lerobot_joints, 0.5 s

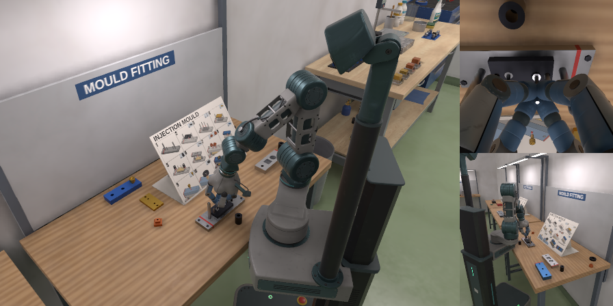R joints 98 -126 -7 143 14 35 7, 304 -107 934, 22 -12 -97, 96 21 19, 1, tips 0 -10 157, 11 0 157, 0 10 157, -9 0 157. Torso joints 590. Base. Camera 134 794 1819, 11 -80 -59, -99 -14 -1
{"j1.pos": 98.0, "j2.pos": -125.5, "j3.pos": -7.2, "j4.pos": 143.1, "j5.pos": 14.4, "j6.pos": 34.9, "j7.pos": 6.7, "grip.pos": 0, "thumb_x.pos": 0.0, "thumb_y.pos": -9.6, "thumb_z.pos": 156.8, "index_x.pos": 10.8, "index_y.pos": 0.0, "index_z.pos": 156.9, "middle_x.pos": 0.0, "middle_y.pos": 10.0, "middle_z.pos": 156.8, "ring_x.pos": -8.7, "ring_y.pos": 0.0, "ring_z.pos": 157.2, "t1.pos": 590.2, "forward.pos": 0.0, "left.pos": 0.0, "turn_left.pos": 0.0}

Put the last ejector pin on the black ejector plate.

{"j1.pos": 100.2, "j2.pos": -115.0, "j3.pos": -0.8, "j4.pos": 135.2, "j5.pos": 4.5, "j6.pos": 40.5, "j7.pos": 0.3, "grip.pos": 0, "thumb_x.pos": 0.0, "thumb_y.pos": -1.1, "thumb_z.pos": 151.9, "index_x.pos": -5.2, "index_y.pos": 1.0, "index_z.pos": 148.4, "middle_x.pos": 2.0, "middle_y.pos": -4.7, "middle_z.pos": 148.0, "ring_x.pos": 5.4, "ring_y.pos": 1.0, "ring_z.pos": 148.7, "t1.pos": 590.0, "forward.pos": 0.2, "left.pos": 0.0, "turn_left.pos": 0.0}
